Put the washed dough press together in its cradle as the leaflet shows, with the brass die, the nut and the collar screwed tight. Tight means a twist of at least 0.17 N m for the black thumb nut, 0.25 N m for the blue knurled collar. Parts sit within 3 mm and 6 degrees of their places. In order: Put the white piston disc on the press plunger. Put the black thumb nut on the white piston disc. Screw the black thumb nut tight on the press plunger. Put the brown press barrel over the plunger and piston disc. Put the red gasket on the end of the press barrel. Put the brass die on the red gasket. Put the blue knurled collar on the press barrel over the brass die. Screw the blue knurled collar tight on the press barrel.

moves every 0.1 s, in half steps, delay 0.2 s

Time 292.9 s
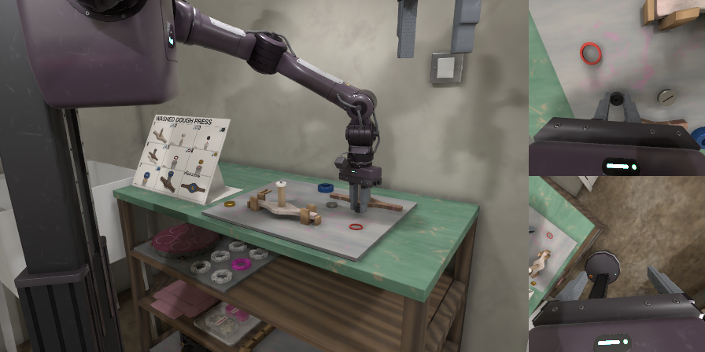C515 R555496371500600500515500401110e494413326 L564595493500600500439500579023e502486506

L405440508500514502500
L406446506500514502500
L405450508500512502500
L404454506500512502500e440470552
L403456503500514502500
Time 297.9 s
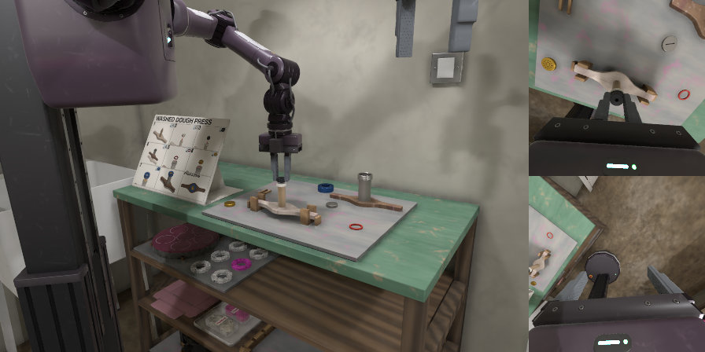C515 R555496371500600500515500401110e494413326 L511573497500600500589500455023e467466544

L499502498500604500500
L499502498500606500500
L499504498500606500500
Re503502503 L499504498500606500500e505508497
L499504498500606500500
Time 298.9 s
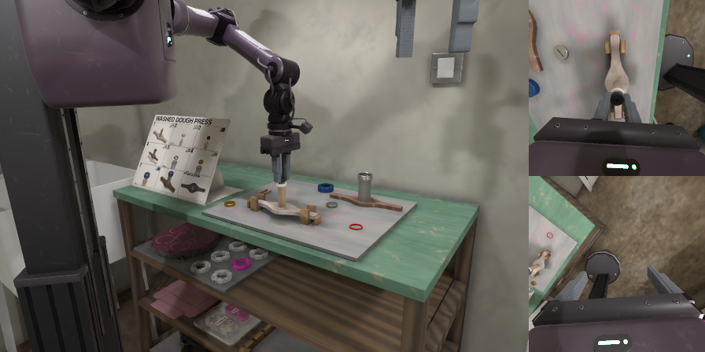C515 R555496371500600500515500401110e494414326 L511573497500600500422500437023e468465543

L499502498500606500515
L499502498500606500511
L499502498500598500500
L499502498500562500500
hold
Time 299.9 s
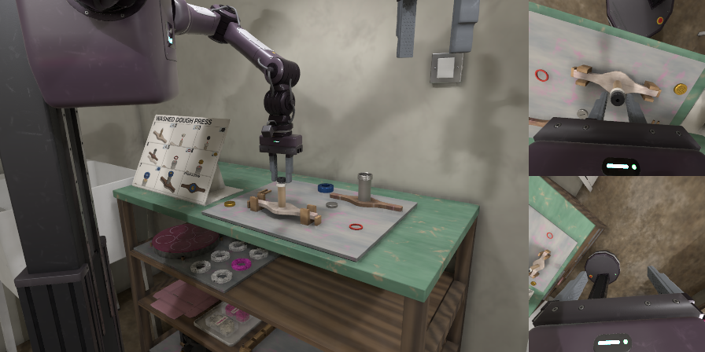C515 R555496371500600500515500401110e494413326 L511573497500600500412500548034e469463543

hold
L498500500500454500500
L498500500500408500500
L496498499500392500500
L496498499500390500500e500508500
L498498500500390500500
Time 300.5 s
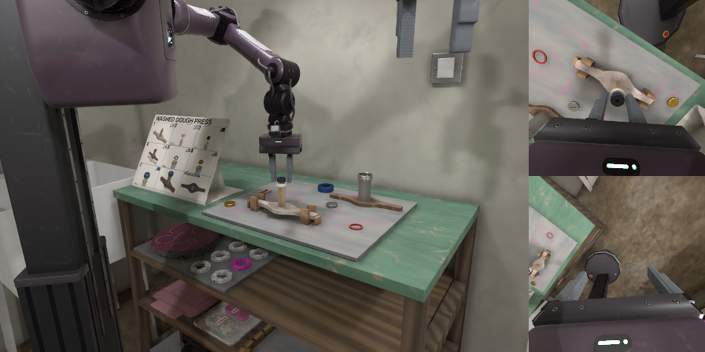C515 R555496371500600500515500401110e494413326 L511573497500600500401500515034e468464543

L498498500502392500500
L498500501502392500500
L498500500500390498500e500504500
L498498500500392500500
L498498500500392500500
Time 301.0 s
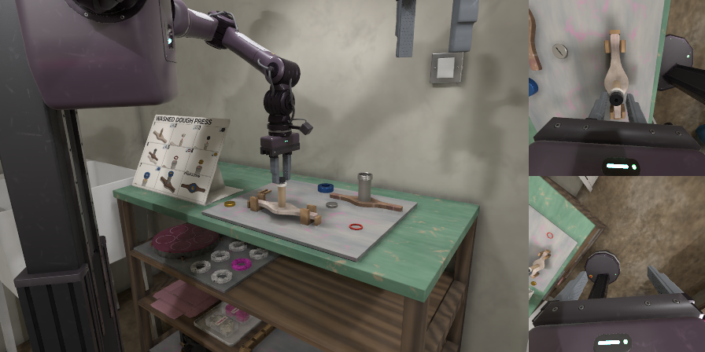C515 R555496371500600500515500401110e494414326 L511573497500600500437500422034e467467544

L498500500500390500500
L498498500500390500500
L498498500500392500500
L498498500502392500500e504504499
L498498500502392500500
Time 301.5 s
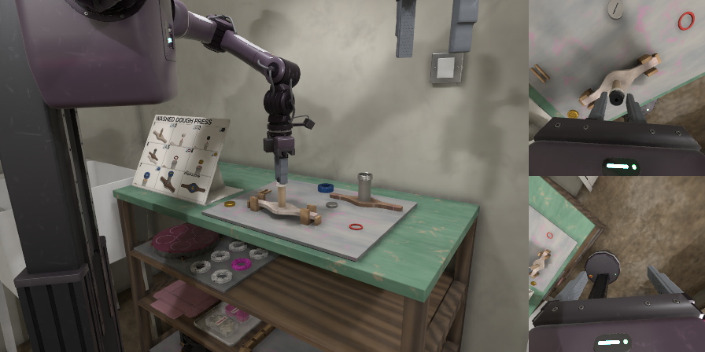C515 R555496371500600500515500401110e494414326 L511573497500600500536500407034e465470544

L498498500500392500500
L498500500500390500500
L498498500500390500500e503508497
L497498497500392500500
L499498498500392500500
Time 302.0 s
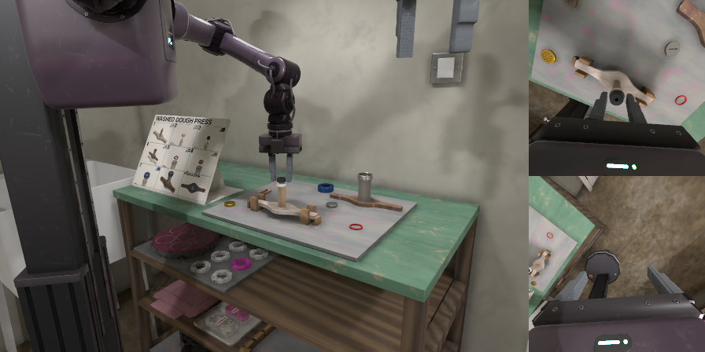C515 R555496371500600500515500401110e494414326 L511573497500600500599500484034e464472544

L498500500502390500500e504504499
L498500500502390500500
L499498498500392500500
L498498500500392500500
L498498500500390498500
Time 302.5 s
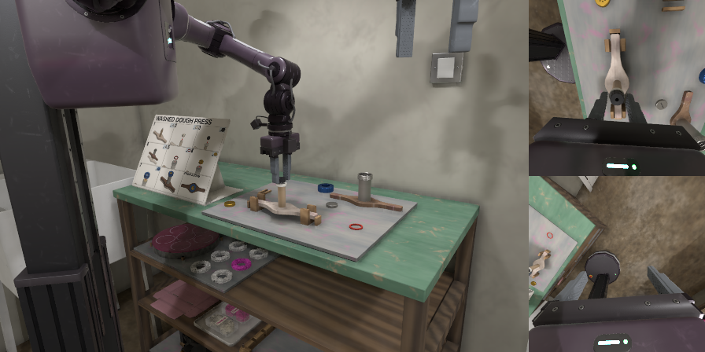C515 R555496371500600500515500401110e494414326 L511573497500600500563500577034e464474544

L498498500500390498466e500502500
L496498499500392500500
L498498500500400500500
L498500500500438500500
L498500500500478500500
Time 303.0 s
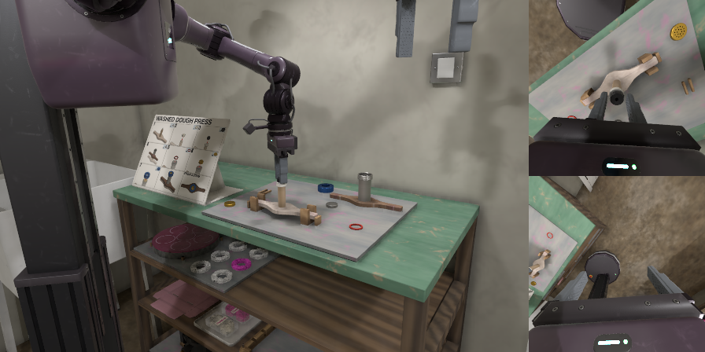C515 R555496371500600500515500401110e494414326 L511573497500600500475500597034e462475545

hold
hold
hold
hold
L499498498500546500500
L499498498500594500500
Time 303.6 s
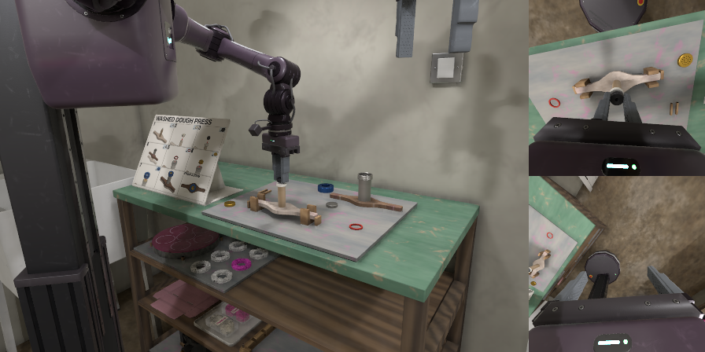C515 R555496371500600500515500401110e494414326 L511573497500600500440500580023e462476545

L499498498500608500500e511488498
L499498498500608500500
L499498498500610500500
L499500498500610500500
L499500498500608500500
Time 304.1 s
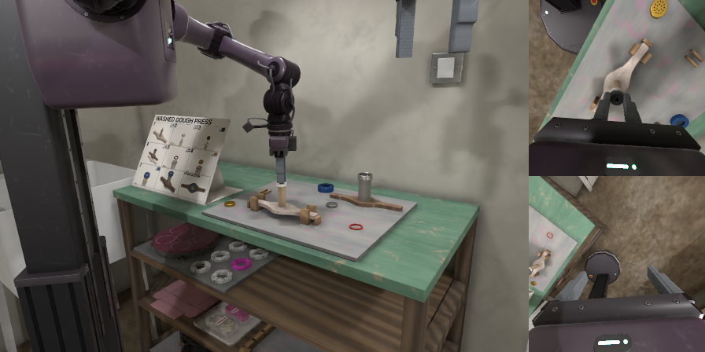C515 R555496371500600500515500401110e494414326 L511573497500600500523500597023e463474545

L499500498500608500500e509492498
L499500498500610500500
L499500498500610500500
L499500498500608500500
L498500500500608500500e509490498
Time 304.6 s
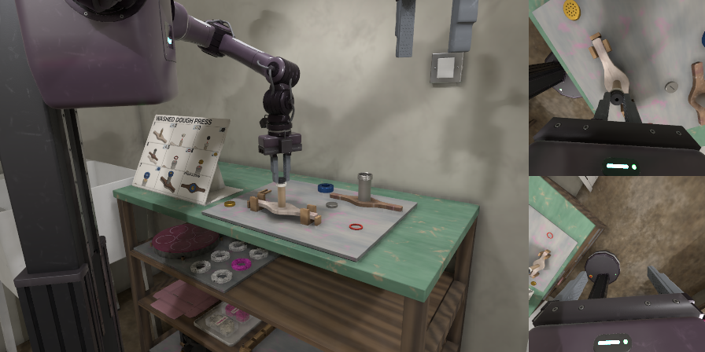C515 R555496371500600500515500401110e494414326 L511573497500600500592500539023e463473545

L499500498500610500500
L499500498500610500500
L499500498500608500500
L499500498500608500500e511490496
L499500498500610500500
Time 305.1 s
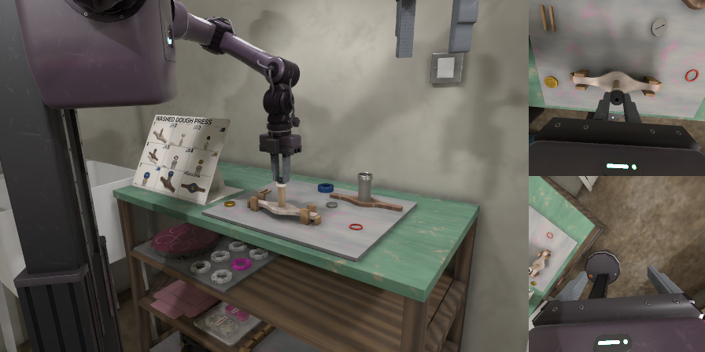C515 R555496371500600500515500401110e494414326 L511573497500600500580500440023e464471544

L499500498500610500500
L499500498500610500500
L499500498500608500500e514490493
L498500500500608500500
L498500500500610500500
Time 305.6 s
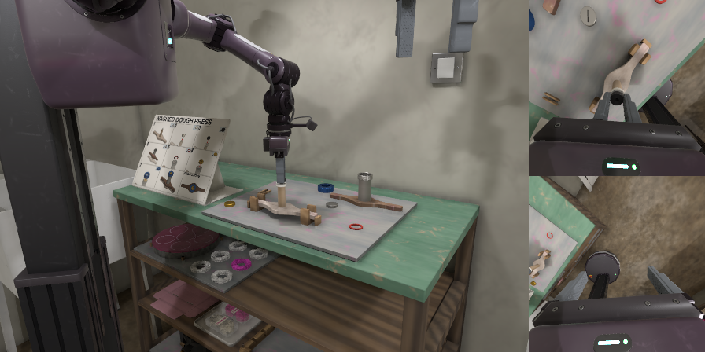C515 R555496371500600500515500401110e494414326 L510573497500600500478500402023e466469544

L498500500500610500500
L499500498500610500500e513486497
L499500498500608500500
L499500498500608500514
L498500500500610500511
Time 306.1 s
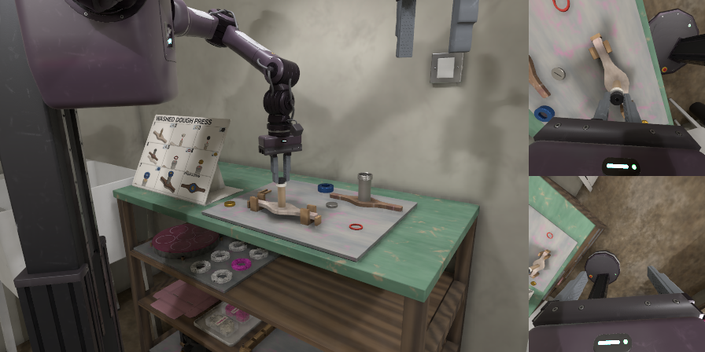C515 R555496371500600500515500401110e494414326 L510573497500600500405500470023e467466543

L499500498500602500500e512490495
L499500498500562500500
L498498500500522500500
hold
hold
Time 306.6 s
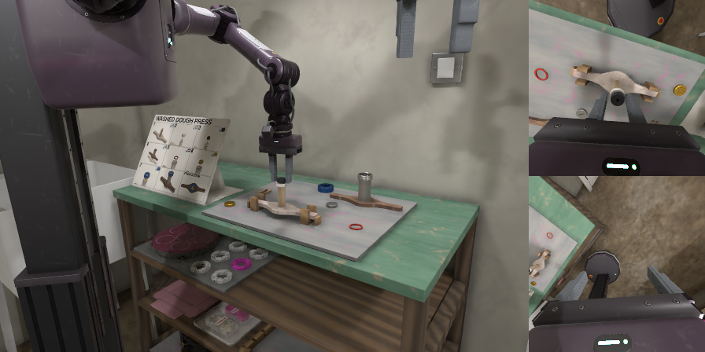C515 R555496371500600500515500401110e494414326 L511573497500600500411500546034e469463543

hold
hold
L498498500500452500500
L498498500500406500500
L498500501500392500500e500508500
L498498501500392500500
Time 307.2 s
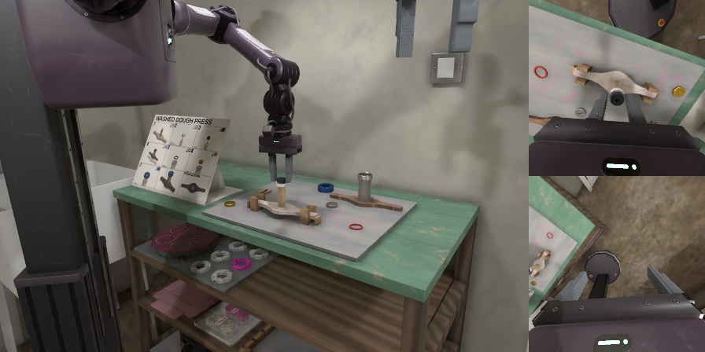C515 R555496371500600500515500401110e494414326 L511573497500600500406500535034e469464543

L498498500500392500500
L498498500500390498500
L498498500500390498500
L496498499500392500500e500506500
L496500499500392500500
